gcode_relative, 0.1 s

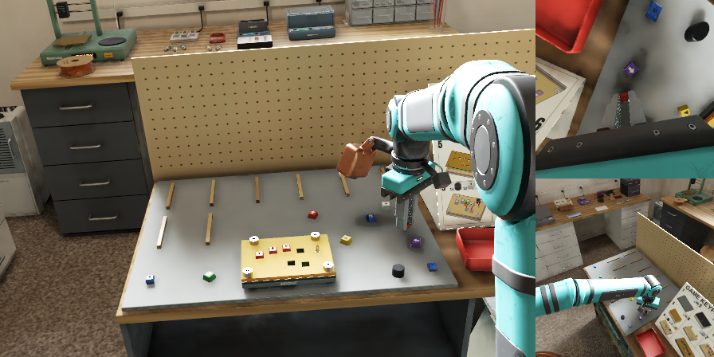R 719 -320 777, 0 1 -100, -29 96 1, 15. Base. Camera -30 287 1412, 81 -34 -49, -42 -91 -6

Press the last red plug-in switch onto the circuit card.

G91 G1 X0.1 Y0.2 Z5.4 A0.0 B0.0 C1.6 S9.2
